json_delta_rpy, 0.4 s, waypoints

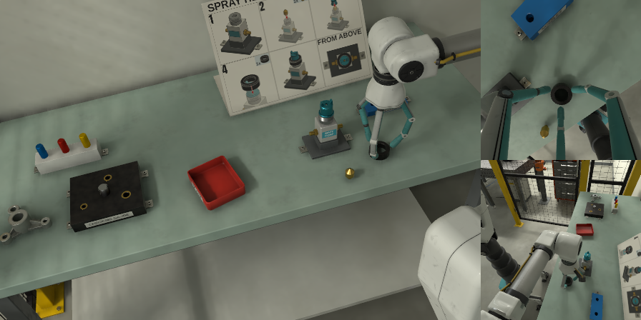R 491 -195 878, 0 0 -100, -99 -12 0, 50, tips 0 -31 198, 27 16 199, -27 15 199. Base. Camera -157 396 1769, 64 -23 -73, -45 -88 -12

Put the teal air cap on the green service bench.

{"arm": {"position": {"x": 34.4, "y": 30.7, "z": 109.4}, "rotation": {"roll": 0.0, "pitch": 0.1, "yaw": 0.0}, "grip": 0.31, "thumb": {"thumb_x": 0.0, "thumb_y": -2.0, "thumb_z": 1.0}, "index": {"index_x": 2.3, "index_y": 1.1, "index_z": 0.1}, "middle": {"middle_x": -1.3, "middle_y": 0.6, "middle_z": 0.1}}, "base": {"forward": 0.1, "left": 0.0, "turn_left": 0.0}}
